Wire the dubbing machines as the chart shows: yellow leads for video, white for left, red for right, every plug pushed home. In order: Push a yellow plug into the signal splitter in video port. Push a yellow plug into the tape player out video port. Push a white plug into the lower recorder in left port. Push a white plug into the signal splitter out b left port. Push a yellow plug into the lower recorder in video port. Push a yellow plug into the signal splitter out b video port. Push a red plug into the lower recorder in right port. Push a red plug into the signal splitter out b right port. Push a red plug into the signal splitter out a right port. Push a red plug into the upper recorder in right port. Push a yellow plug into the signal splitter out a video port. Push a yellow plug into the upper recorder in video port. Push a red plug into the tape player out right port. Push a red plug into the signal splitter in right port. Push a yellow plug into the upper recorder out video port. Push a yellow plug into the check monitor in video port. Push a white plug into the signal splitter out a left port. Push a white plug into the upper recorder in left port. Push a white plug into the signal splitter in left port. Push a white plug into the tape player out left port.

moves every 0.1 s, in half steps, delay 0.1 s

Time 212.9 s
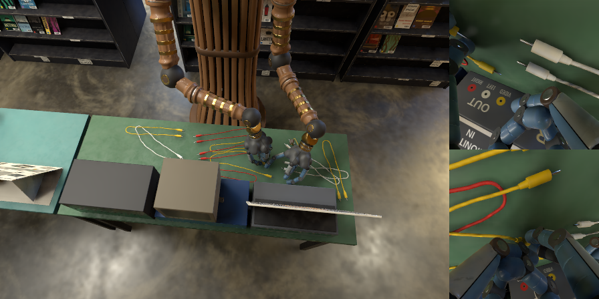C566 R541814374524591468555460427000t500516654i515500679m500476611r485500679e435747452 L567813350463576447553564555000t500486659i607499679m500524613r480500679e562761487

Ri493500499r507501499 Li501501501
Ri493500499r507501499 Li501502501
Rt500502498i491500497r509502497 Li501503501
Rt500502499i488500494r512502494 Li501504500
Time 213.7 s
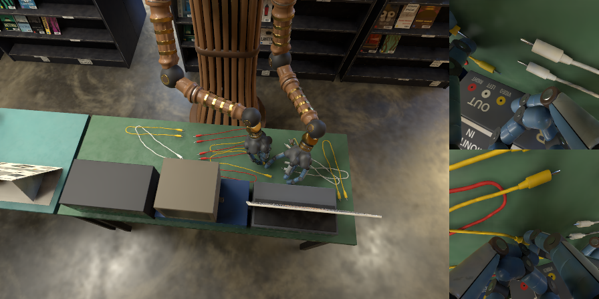C566 R541813374524591468555460427000t500517653i513500681m500476611r488500681e435747452 L567812350463576447553564556000t500486659i606501680m500524613r480500679e563761487

L512470499i505500496
R499498502 L517470502i500497500
R499494502 L521470506i497497502
R499488502 L527470509i496498503
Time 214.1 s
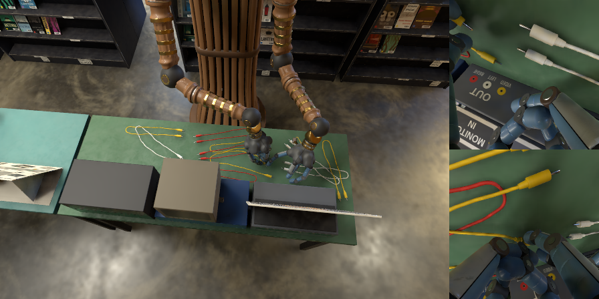C566 R541813374524591468555460427000t500516654i512501681m500476611r487502681e435747452 L570807350463577447553564555000t500486659i611502676m500524613r480500679e565761487

R497484501 L528476512
R497484501 L526480515
R499484502 L522484513
R499486502 L519488512
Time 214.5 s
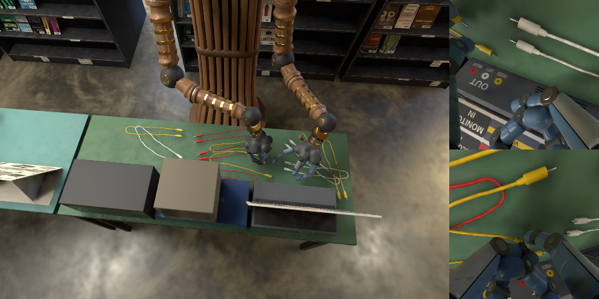C566 R541811374524591468555460427000t500516654i512500681m500476611r487502681e435746452 L576802352463576447553564555000t500486659i608500679m500524613r480500679e566761487

R499488502 L515492510
R498490504e496496491 L513494511
hold
R497496501
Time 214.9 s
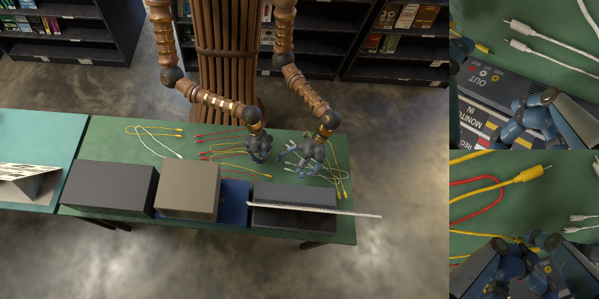C566 R541808374524591468555459427000t500517653i512500681m500476611r487502681e435746451 L580800354463576447553564555000t500486659i608500679m500524613r480500679e566761487

hold
L499498502
hold
hold
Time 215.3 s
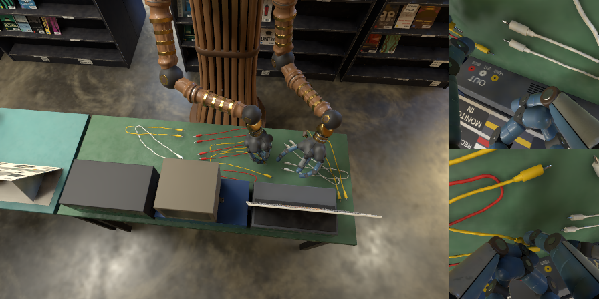C566 R541808374524591468555460427000t500516654i512500681m500476611r487502681e435746451 L580800354463576447553564555000t500486659i608500679m500524613r480500679e566761487

R490496502498504499500 L496490503500504500500
R477494502496512498500 L495478502503510499500
R465492498495518497500 L492466503504516500500e553488484
R458490495492520498500 L487460503506520501500
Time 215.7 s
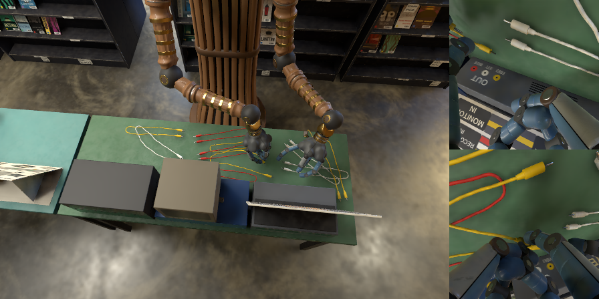C566 R539808374524591466552458425000t500516654i512501681m500476611r487502681e434747453 L580798354462577449555563554000t500486659i607500679m500524613r480500679e569760486

R457492492490522497500 L486458502506522501500
R459494488490524497500 L480460499506524501500
R461496485492526498500 L479466498506524501500
R464496482492526498500 L479472498505524503500
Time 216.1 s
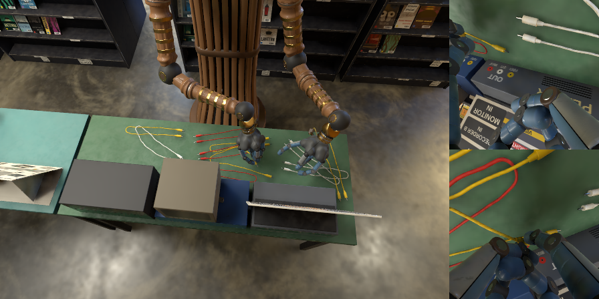C566 R530806371519588457538453421000t500516653i512501681m500476611r487502681e431751462 L576790354454579459564561547000t500486659i607500679m500524613r480500679e581757481

R467498481490524497500 L477480497505524503500
R471498481490524497500 L475490496504524500500
R477496479490524497500 L473494496501524498500
R480498477490524497500 L470494492501524498500
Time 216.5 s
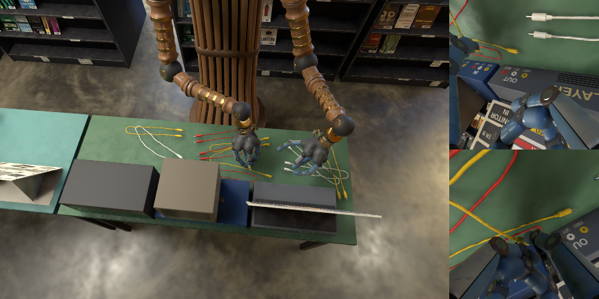C566 R523806366512585449521447418000t500517654i512501681m500476611r487502681e431753466 L571786353448580472571559538000t500486659i607500679m500524613r480500679e591753474

R485500472492524498500e508492479 L466496487501524498500e537474458
R488500470492524498500 L462496483501524498500
R490502470491524500500 L461496480499522497500
R491504473493520501500 L457496479499522497500
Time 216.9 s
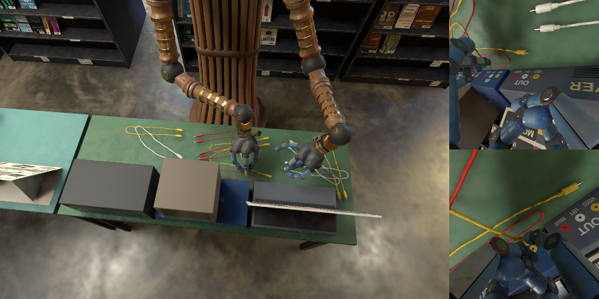C566 R519806359504581442505442419000t500516654i512501681m500476611r487502681e433752463 L564786351445581483578558524000t500486659i607500679m500524613r480500679e598748466

R493502479496516500500 L458498481501520498500
R491500482496512500500 L462498483501518498500
R494502490496508500500 L469498487499514497500
L476498490499512497500
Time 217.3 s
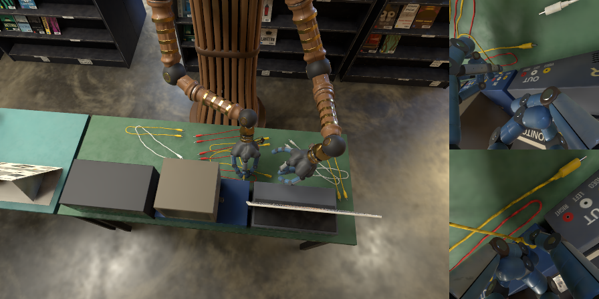C566 R517807353495579439495439421000t500516654i512500681m500476611r487502681e437750459 L555786346444583492582556512000t500486659i607500679m500524613r480500679e600742455

L485496495
L492496498
R499498502
hold
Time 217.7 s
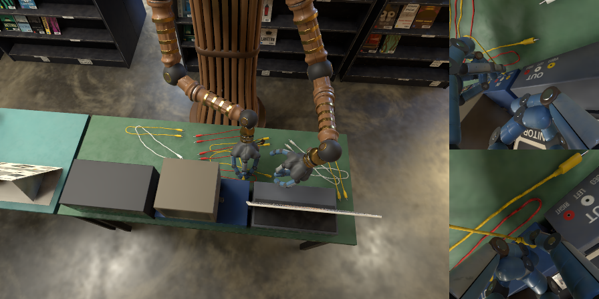C566 R517807353494578438493438422000t500517653i512500681m500476611r487502681e437750459 L552786344445583495583555507000t500486659i607500679m500524613r480500679e600740451

hold
hold
R497496501
R498496499 L498498504500502500500
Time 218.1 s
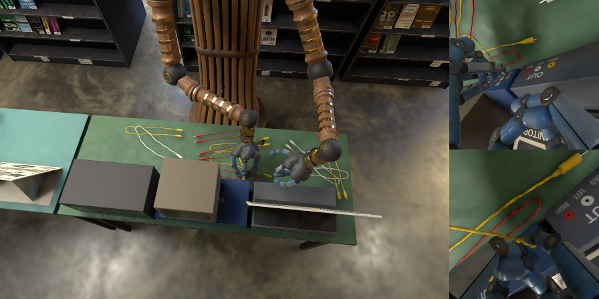C566 R517807353494578438493438422000t500516654i512500681m500476611r487502681e437750459 L552786344445583495583556508000t500486659i607500679m500524613r480500679e600740451

R497498496
R496498494
R497498492
R498498495
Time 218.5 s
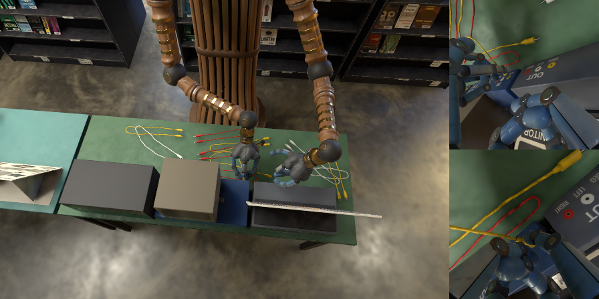C566 R517807351494578438493438422000t500516654i512500681m500476611r487502681e437750458 L552786344445583496583556507000t500486659i607500679m500524613r480500679e600740451

R499496497
hold
R497498501
hold
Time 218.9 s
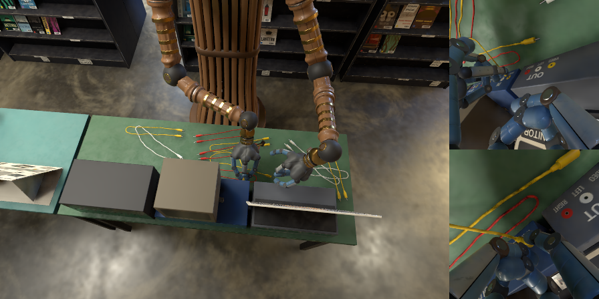C566 R517807351494578438493438422000t500516653i512500681m500476611r487500681e437749457 L552786344445583496583556507000t500486659i607500679m500524613r480500679e600740451

R498500499
R498500495
R496498491
R496500491
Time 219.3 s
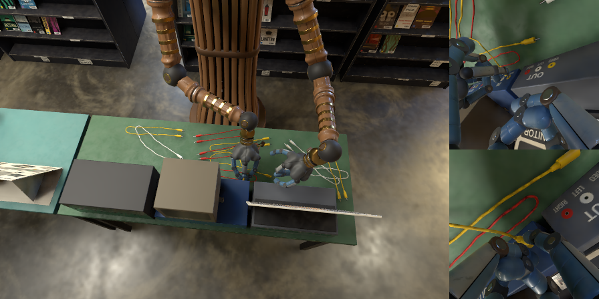C566 R517807350494578438493438422000t500517654i512499681m500476611r487499681e437749457 L552786344445583496583556507000t500486659i607500679m500524613r480500679e600740451

R496500491
R496500489
hold
hold
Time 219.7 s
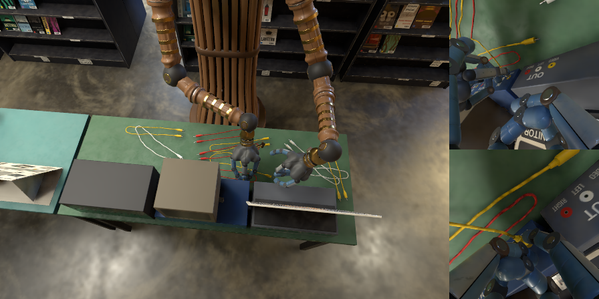C566 R517807349494579438494438422000t500516654i512497681m500476611r487498681e438748455 L552786344445583496583556507000t500486659i607500679m500524613r480500679e600740451

Rt500504495i498505498r506504496
R495500493t500504496i499508498r506506496
R494498495i499510498r508508495
R495498497i496507496r510508494
R496496500i493501495r510504494
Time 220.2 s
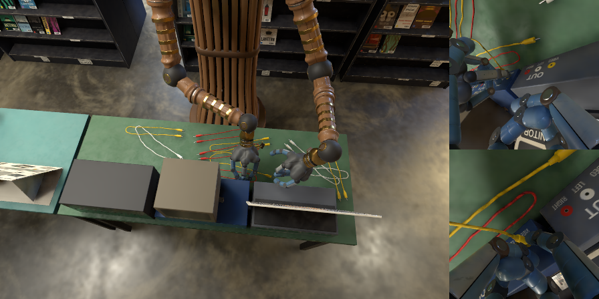C566 R516807348494578438493438422000t500517652i513504680m500476611r489503679e437748455 L552786344445583496583556507000t500486659i607500679m500524613r480500679e600740451

Rt500502498i490497495r508497496
Rt500502499i490493496r503491499
Ri493489498r500488502
Rt500502499i493488498r497488502
